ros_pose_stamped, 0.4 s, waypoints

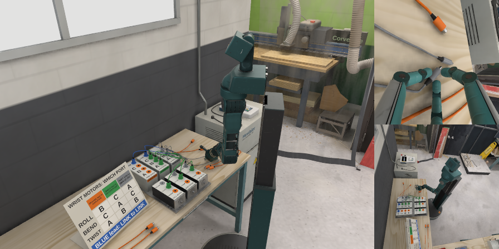R 239 -399 23, 7 -74 -67, -86 -38 33, 22, tips 0 -20 152, 16 10 153, -17 10 152. Base. Camera -25 1326 1252, 22 -85 -48, -97 -24 -2
pose: {position: {x: 0.2392, y: -0.3994, z: 0.0233}, orientation: {x: 0.799, y: -0.443, z: 0.231, w: 0.335}}
gripper: {position: 0.0220}
thumb: {thumb_x: 0.0000, thumb_y: -0.0196, thumb_z: 0.1522}
index: {index_x: 0.0165, index_y: 0.0095, index_z: 0.1525}
middle: {middle_x: -0.0167, middle_y: 0.0096, middle_z: 0.1525}
base: {forward: 0.0000, left: 0.0000, turn_left: 0.000}

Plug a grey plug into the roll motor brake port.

pose: {position: {x: 0.2381, y: -0.3990, z: 0.0187}, orientation: {x: 0.798, y: -0.444, z: 0.234, w: 0.334}}
gripper: {position: 0.0223}
thumb: {thumb_x: 0.0000, thumb_y: -0.0199, thumb_z: 0.1523}
index: {index_x: 0.0168, index_y: 0.0098, index_z: 0.1528}
middle: {middle_x: -0.0172, middle_y: 0.0102, middle_z: 0.1527}
base: {forward: 0.0001, left: 0.0000, turn_left: 0.000}
